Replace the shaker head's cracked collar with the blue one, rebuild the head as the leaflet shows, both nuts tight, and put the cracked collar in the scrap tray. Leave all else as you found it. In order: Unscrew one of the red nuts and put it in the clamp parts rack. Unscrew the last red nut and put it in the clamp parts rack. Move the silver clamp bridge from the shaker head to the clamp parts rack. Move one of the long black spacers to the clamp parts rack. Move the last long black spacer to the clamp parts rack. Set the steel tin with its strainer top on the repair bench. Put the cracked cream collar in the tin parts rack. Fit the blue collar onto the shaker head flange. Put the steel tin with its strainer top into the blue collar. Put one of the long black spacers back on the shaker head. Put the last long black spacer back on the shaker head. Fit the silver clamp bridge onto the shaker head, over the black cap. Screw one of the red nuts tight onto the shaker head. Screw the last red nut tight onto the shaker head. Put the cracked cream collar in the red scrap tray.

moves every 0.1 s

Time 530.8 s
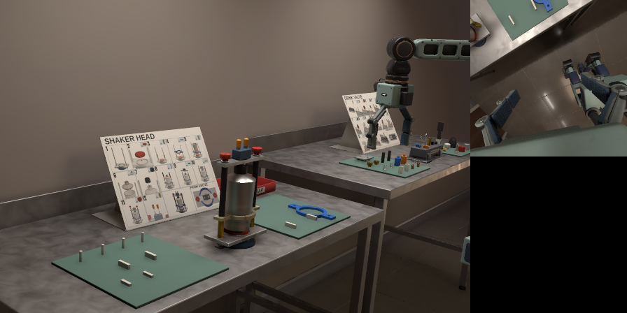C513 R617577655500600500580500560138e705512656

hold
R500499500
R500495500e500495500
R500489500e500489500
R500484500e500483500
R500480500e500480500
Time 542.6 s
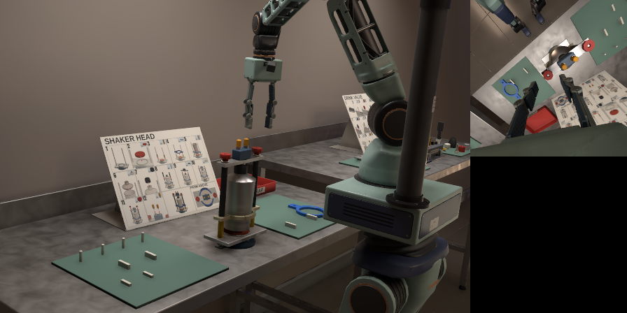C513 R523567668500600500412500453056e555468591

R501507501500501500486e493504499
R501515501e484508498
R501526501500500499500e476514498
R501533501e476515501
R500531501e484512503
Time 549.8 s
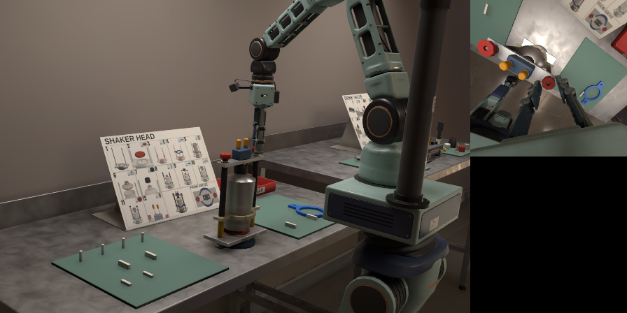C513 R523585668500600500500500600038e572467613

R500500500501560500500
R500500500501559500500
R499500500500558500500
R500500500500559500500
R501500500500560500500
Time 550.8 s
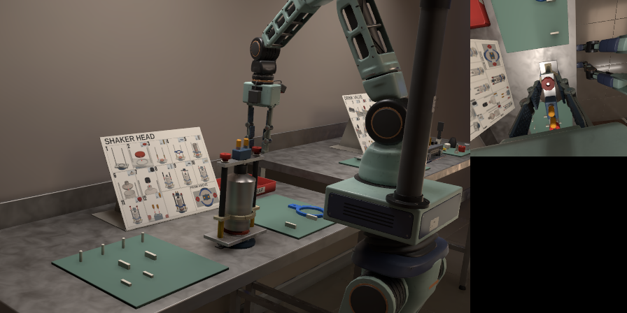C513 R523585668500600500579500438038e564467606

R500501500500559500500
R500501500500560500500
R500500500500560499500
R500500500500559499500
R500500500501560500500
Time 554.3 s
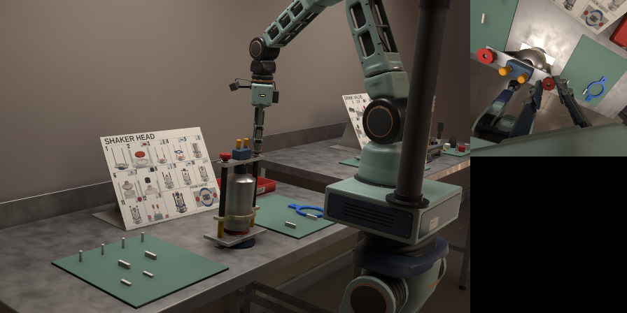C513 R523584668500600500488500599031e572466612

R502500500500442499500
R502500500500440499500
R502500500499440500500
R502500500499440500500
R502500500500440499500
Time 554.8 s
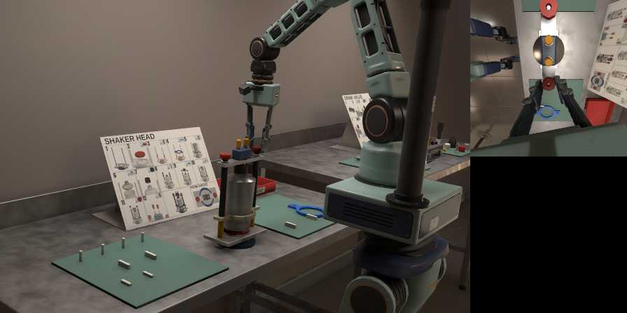C513 R523584668500600500405500532031e576467616

R502500501500441499500
R501500501500441500500
R501500501500447500500
R501500501500451500500
R501500501500462500500
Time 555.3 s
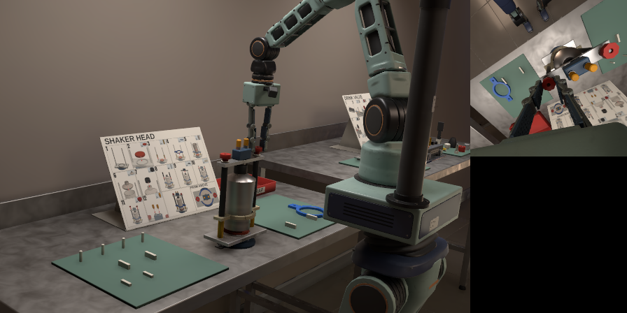C513 R523584668500600500422500437031e580467619

R501500501500482500500
R500500501500495500500
hold
hold
R501500500500516500510
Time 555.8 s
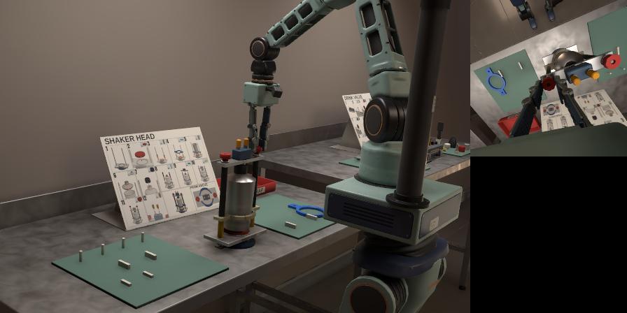C513 R523584668500600500427500432031e581468620

R501500500500534500507
R500500501500548500500
R499501500500556500500
R499500500500559500500
R500500500500558499500
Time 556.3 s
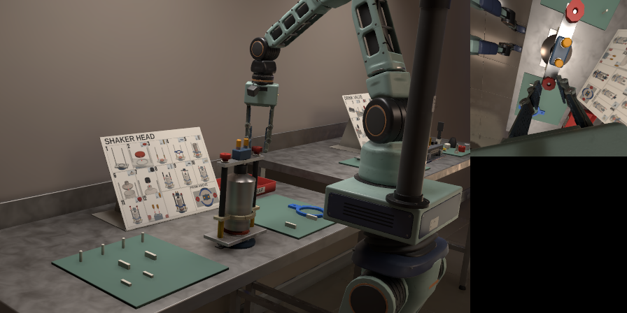C513 R523584668500600500401500511038e577467617

R501500500500559499500
R500500499500560500500
R500499500501559500500
R500500500500560500500
R500500500500560500500
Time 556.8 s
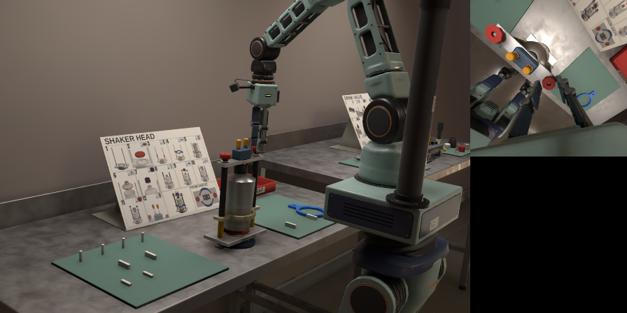C513 R524584668500600500478500597038e573466613

R500500500500560500500
R500500500500559500500
R500501500500559500500
R500500500500559499500
R500500500500559499500
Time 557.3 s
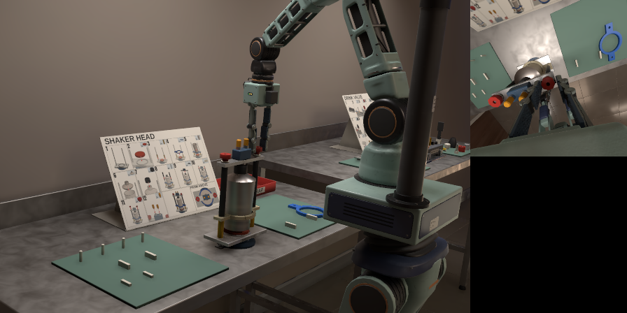C513 R523584668500600500578500563038e569467610

R500500500500558500500
R500500500501560500500
R500500500501560500500
R500500500500559500500
R500500500500560500500
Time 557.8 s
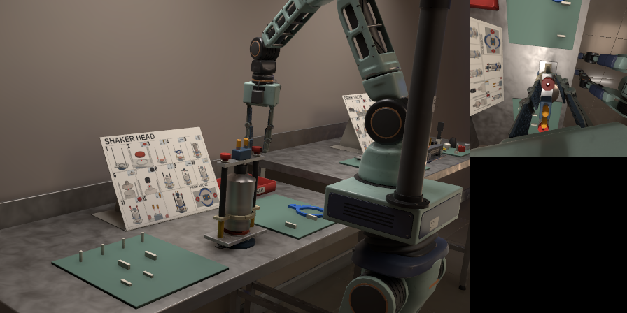C513 R524584668500600500595500468038e565467607

R500500500500560500500
R500500500500559500500
R500500500500560500500
R499500500501559500500
R500500500501559500500
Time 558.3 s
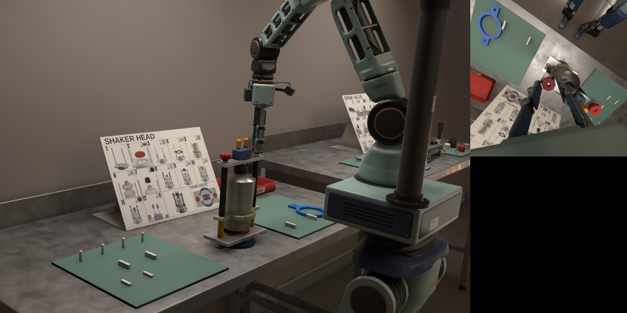C513 R523584668500600500501500400038e559468603

R500500500500560500500
R500500500500561500500
R500500500500559499500
R500501499500554499500e480509488
R500501500500533500500
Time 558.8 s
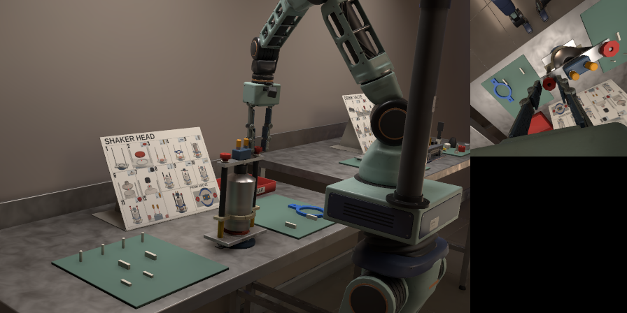C513 R523585668500600500413500450038e552471597

R500500500500512500500e492503494
hold
hold
R500500500500484500489
R500500500500467500500
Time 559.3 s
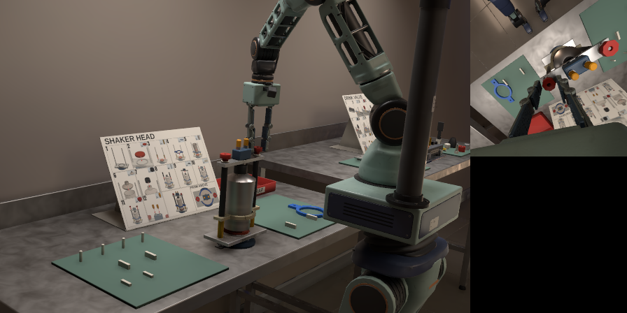C513 R523584668500600500416500446038e551471597

R500500500500454500500
R501500500500445500500
R501500500500440500500
R500500500500439500495
R500500500500440500500
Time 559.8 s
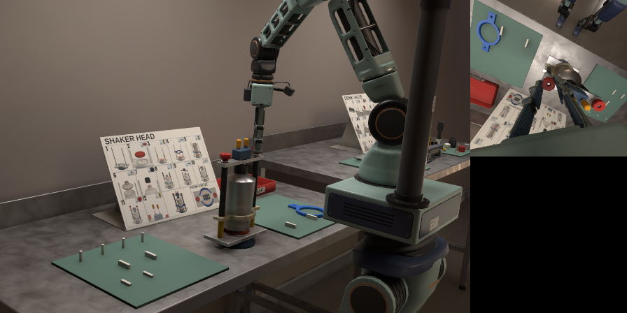C513 R523584668500600500512500401031e557469601

R500500500499441500500
R500500500499441500500
R500500499500441500500
R501500499499440500500
R501500499499441500500
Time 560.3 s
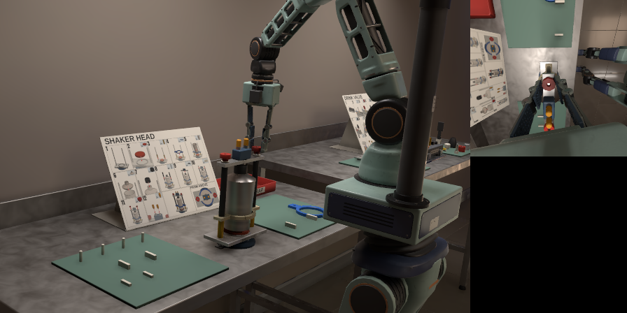C513 R523584668500600500595500468031e563467606

R501500499499441500500
R501500499499440500500
R501500499499441500500
R501500499500442499500
R501500499500441500500
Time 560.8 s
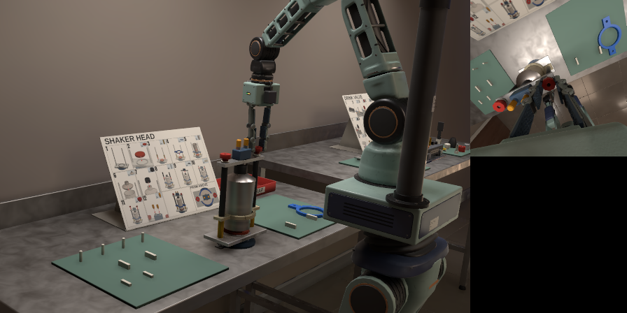C513 R523584668500600501578500563031e568467609

R502500499499440500500
R502500499499440499500
R502500499500440499500
R502500499500442500500
R502500500499440500500
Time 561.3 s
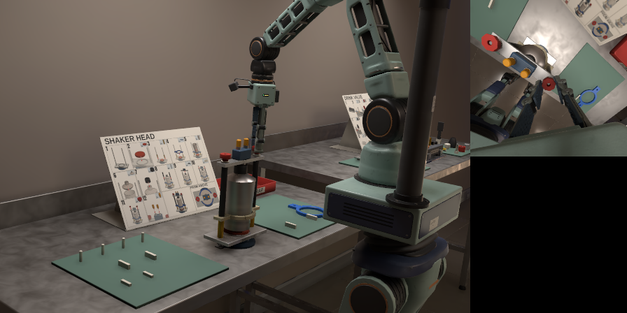C513 R523584668500600500466500594031e572466612

R502500500499439499500
R502500500500440499500
R502500500500441500500
R502500500500441500500
R502500500500441499500
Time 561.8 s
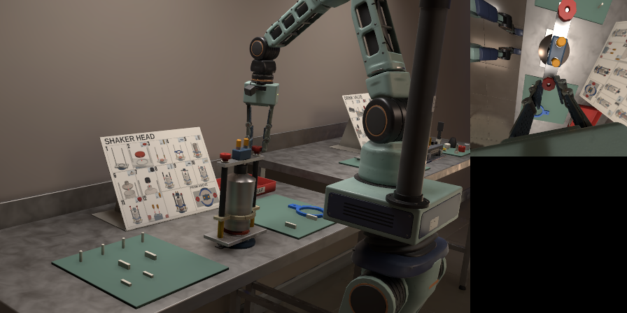C513 R523584668500600500401500510031e576467616

R501500501500442500500
R501500501499447500500
R501500501500455499500
R501500500500463500500
R501500500500478500500
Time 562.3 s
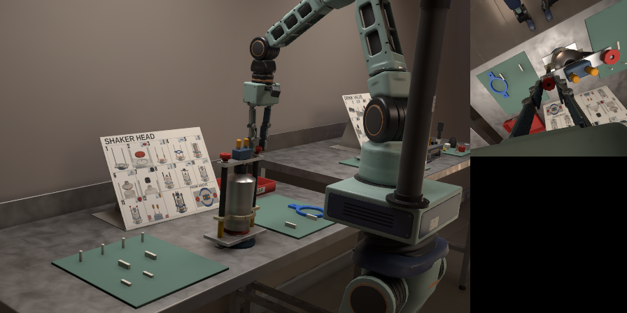C513 R523584668500600500427500432031e580467620

hold
hold
R501500500500503500510
R501500500500516500507
R500500500500532500500
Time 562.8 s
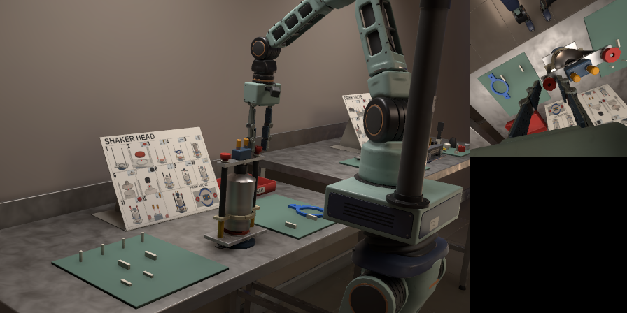C513 R524584668500600500422500438041e580467619

R499500500500546500500
R499500500500556499500
R500500500500558499500
R500500500500560500500
R500499500501559500500
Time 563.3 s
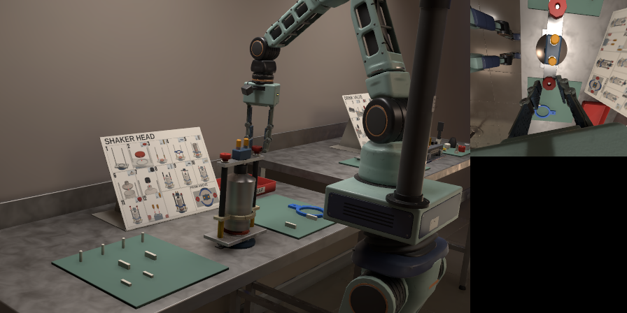C513 R524584668500600500409500542038e576467616

R500499500501559500500
R500500500500560500500
R500501500500561500500
R500501500500560500500
R500500500500560500500
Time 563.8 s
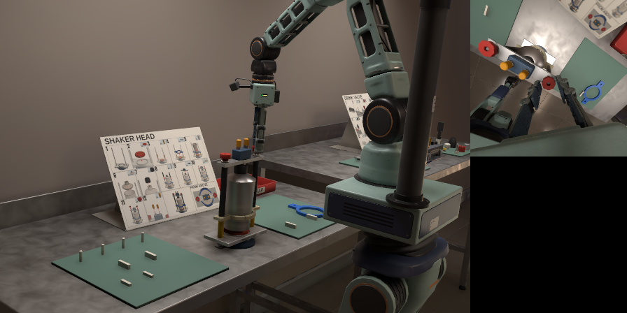C513 R523584668500600500488500599038e572466612

R500500500500559500500
R500500500500560500500
R500500500500560500500
R500500500500560500500
R500500500500559500500
